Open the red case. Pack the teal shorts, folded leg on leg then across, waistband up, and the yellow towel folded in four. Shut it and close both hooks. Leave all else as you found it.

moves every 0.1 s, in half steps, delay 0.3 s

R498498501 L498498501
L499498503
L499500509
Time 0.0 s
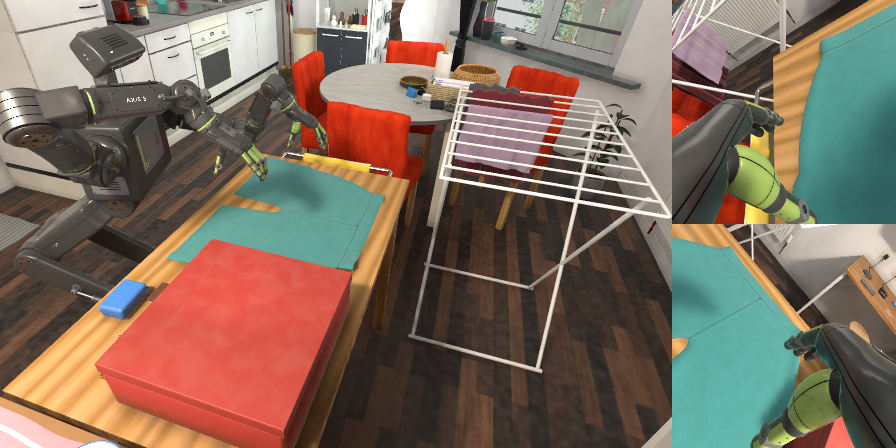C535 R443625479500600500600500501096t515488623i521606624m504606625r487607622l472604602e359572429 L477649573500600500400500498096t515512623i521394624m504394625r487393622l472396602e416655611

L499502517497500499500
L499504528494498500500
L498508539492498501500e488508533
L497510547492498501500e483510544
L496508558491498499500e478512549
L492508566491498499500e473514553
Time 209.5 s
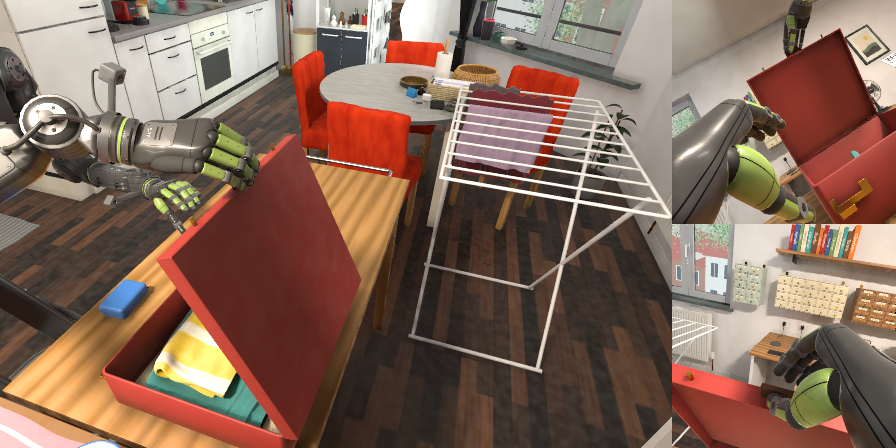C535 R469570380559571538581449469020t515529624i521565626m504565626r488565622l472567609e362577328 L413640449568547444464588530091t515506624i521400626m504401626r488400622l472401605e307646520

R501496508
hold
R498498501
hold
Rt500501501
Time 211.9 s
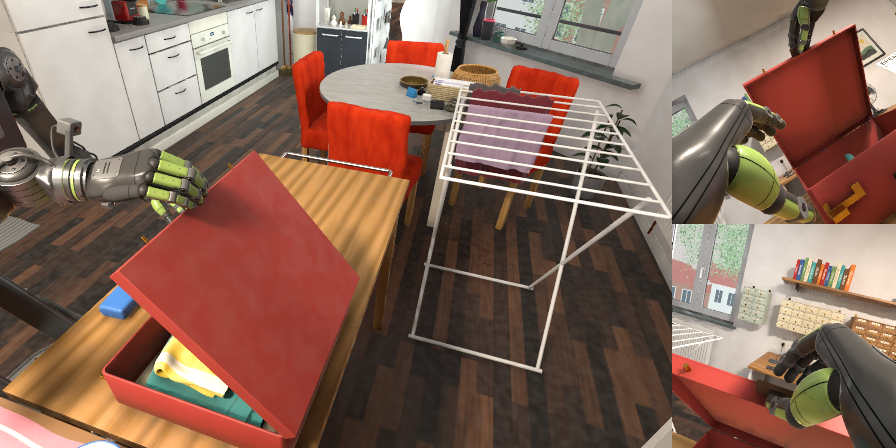C535 R445585386570564533571433480021t516528625i521565626m504565626r488565622l472567609e346587318 L411640447567547442465588531091t515506624i521400626m504401626r488400622l472401605e307646520

R453558516490498489500
R458558514491498490500
R465558514491498492500t499502500
R466556513492498494500
R472552511492498496500
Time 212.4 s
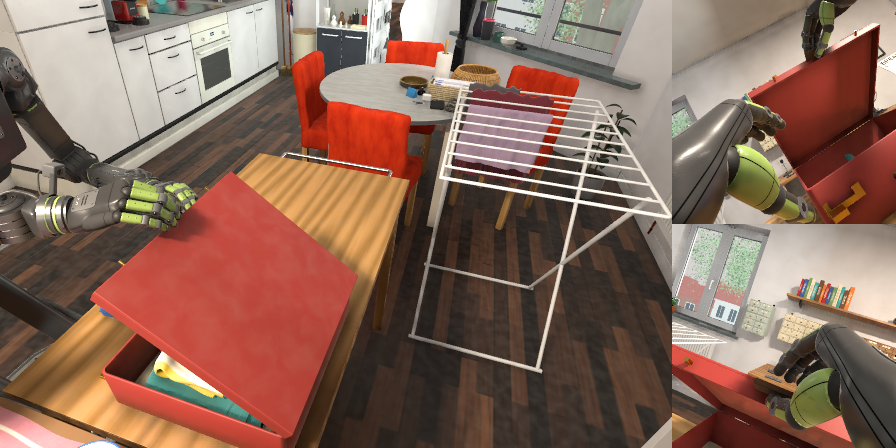C535 R431601390576559529564424488021t515529624i521565626m504565626r488565622l472567609e337592316 L411640447567547442465588531091t515506624i521400626m504401626r488400622l472401605e307646520

R480546509492498496500t499503500
R485536507
R489528506495500497500t499504499e499508503
R495514504
hold
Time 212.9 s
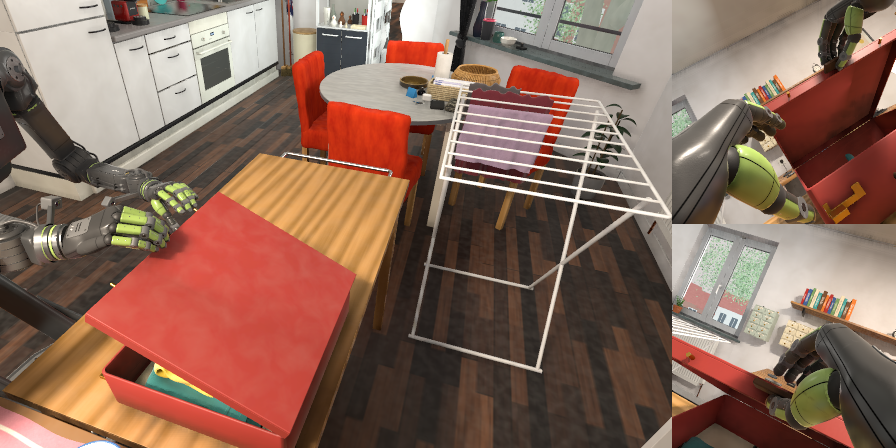C535 R423616393578557526560420496022t515528625i521565626m504565626r488565622l472567609e332599316 L411640447567547442465588531091t515506624i521400626m504401626r488400622l472401605e307646520

hold
hold
R493508504
R485520507497500499500
R482530508496500499500
R482534508495500497500
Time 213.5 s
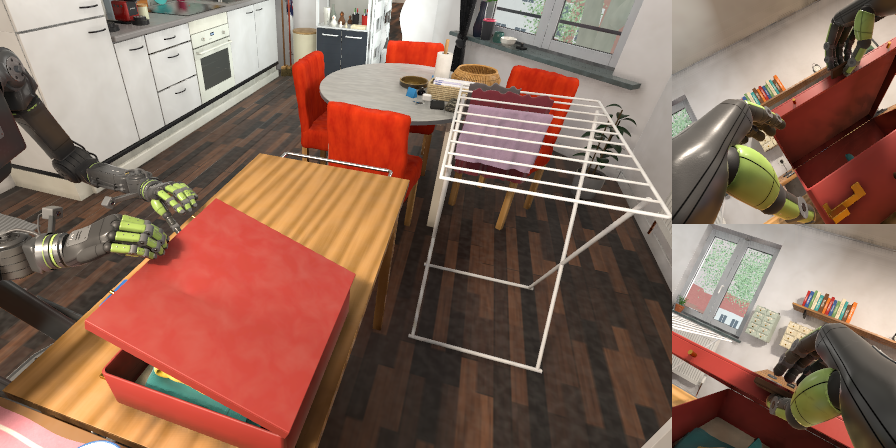C535 R421620394578557525559419498020t515529624i521565626m504565626r488565622l472567609e332600317 L411640447567547442465588531091t515506624i521400626m504401626r488400622l472401605e307646520

R482540508492500496500
R484544509492500496500t501503500
R485546507492500496500
R485546507493500498500
R489544506493500498500t502503499
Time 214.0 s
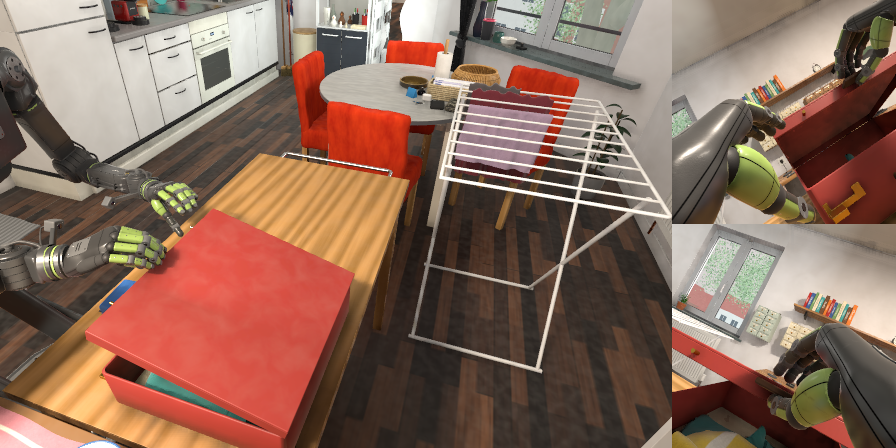C535 R417629395579556523558418501020t514530624i521565626m504565626r488565622l472567609e330605318 L412640447567547442465588531091t515506624i521400626m504401626r488400622l472401605e307646520

R492540507494500496500t502502499e501516510
R494536506495500497500
R495532504495500497500
R495528504495500497500
R495522504
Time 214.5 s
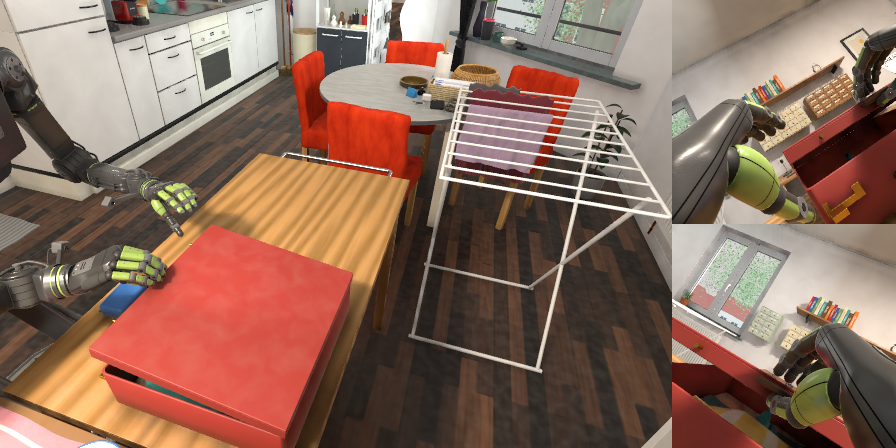C535 R414642396581555520555417507020t515530624i521565626m504565626r488565622l472567609e329611321 L411640447567547442465588531091t515506624i521400626m504401626r488400622l472401605e307645520

R495518504497500499500
R497514503496500499500
R499510503
R496508501t500502500
R496506501
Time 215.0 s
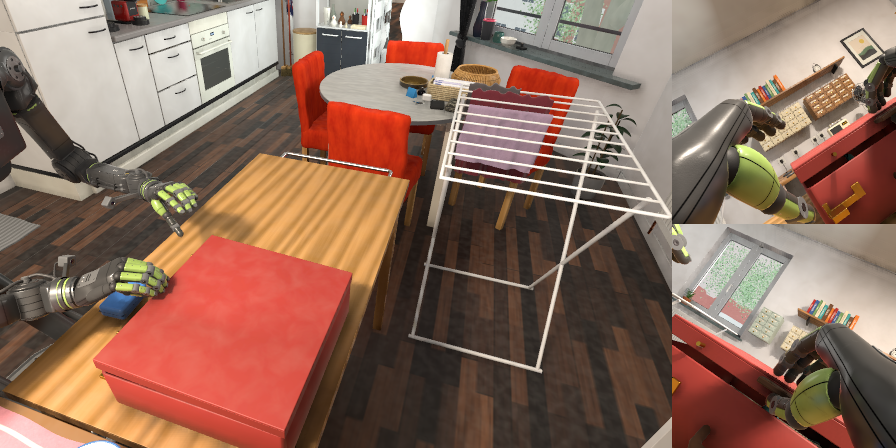C535 R413649397582554518554416510020t516530624i521565626m504565626r488565622l472567609e329614324 L411640447567547442465588531091t515506624i521400626m504401626r488400622l472401605e307645520

R499502503499502498500
R499500503
R498498501500500500500t499502499
hold
hold
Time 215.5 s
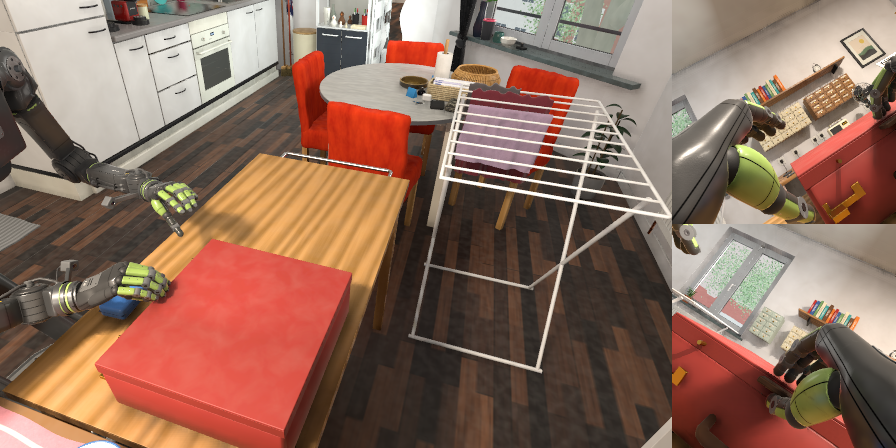C535 R413652397582554517553416511020t516529625i521565626m504565626r488565622l472567609e329616325 L411640447567547442465588531091t515506624i521400626m504401626r488400622l472401605e307645520

R492496502t500495500i500505500m500505500r500506500l500506500 L500500500t500506499i500494499m500493500r500493500l500495497
R486494502t500481500i500517500m500515500r500518500l499517500 L501502497
R479492501t500465499i500528500m500528500r500525500l500522499 L503504495
R475490495t500464498i500530499m500535499r500527501l500528494 L504506494
R473484482499502498500t500476498i500521498m500524499r500521500l501520493 L506510492500502500500
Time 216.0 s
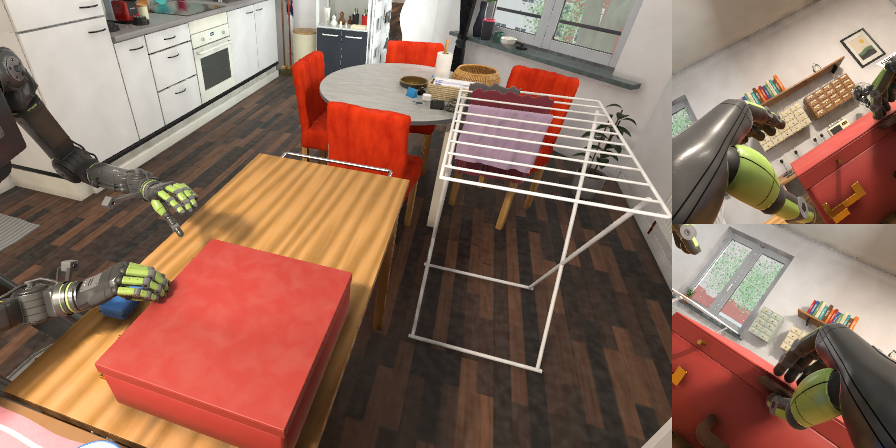C535 R413652397582554517553416511022t515529624i521566626m504566626r488566622l472568609e329616324 L412640447567547442465588531094t515508624i521399625m504399626r487398622l472400605e307645520

R472480467499502496500t500490499i500510499m500513499r500513499 L509514489
R473482450501502496500i500506499r500508499l500504498 L510518486499502498500
R472490435503502495500r500505499 L513518483497502499500
R474498428501504496500 L513520483
R476506428501504496500 L513520483500502500500
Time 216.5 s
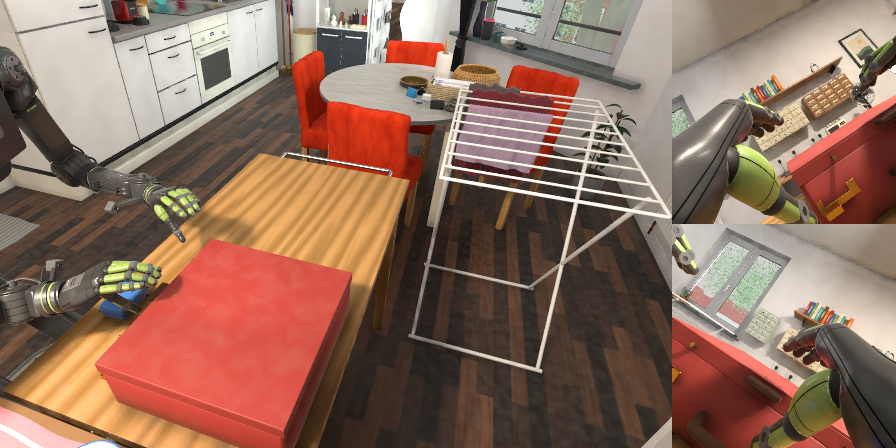C535 R408649394583553516552415510096t515488623i521602625m504604625r487601623l472601604e325612320 L413643445566547442465588531096t515512623i521395624m504394626r487393622l473399604e308647515

R479514431501504496500 L513522483
R481522437501502496500 L516520484499502498500
R484530453501502496500 L516520484
R485534467500504494500e501510504 L514520485498502501500
R489532478 L510518486500502500500
